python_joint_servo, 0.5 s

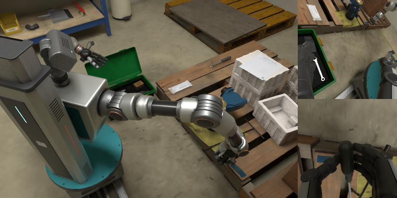R joints 7 111 -82 85 -30 30 58, 199 -754 248, 0 1 -100, 47 88 1, 21, tips 0 -21 145, 23 18 147, 0 18 147, -23 18 147. L joints 30 23 -10 128 91 -97 95, 487 96 488, -3 -86 -51, -87 -23 43, 126, tips 0 76 145, 23 -74 147, 0 -74 147, -23 -74 147. Torso joints 133. Base. Camera -511 -634 1399, 64 27 -72, 34 -94 -4
right.servo_j([0.121, 1.935, -1.426, 1.492, -0.529, 0.525, 1.019])
right.gripper.move(0.021)
right.move_thumb(0.000, -0.021, 0.145)
right.move_index(0.023, 0.018, 0.147)
right.move_middle(0.000, 0.018, 0.147)
right.move_ring(-0.023, 0.018, 0.147)
left.servo_j([0.524, 0.401, -0.183, 2.238, 1.585, -1.685, 1.661])
left.gripper.move(0.126)
left.move_thumb(0.000, 0.076, 0.145)
left.move_index(0.023, -0.074, 0.147)
left.move_middle(0.000, -0.074, 0.147)
left.move_ring(-0.023, -0.074, 0.147)
torso.move(0.133)
base.move(0.000, 0.000, 0.000)

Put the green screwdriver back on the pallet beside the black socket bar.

right.servo_j([-0.106, 1.614, -0.856, 0.878, -0.798, 0.923, 1.298])
right.gripper.move(0.006)
right.move_thumb(0.000, 0.001, 0.135)
right.move_index(0.023, 0.005, 0.142)
right.move_middle(0.000, 0.006, 0.142)
right.move_ring(-0.023, 0.005, 0.142)
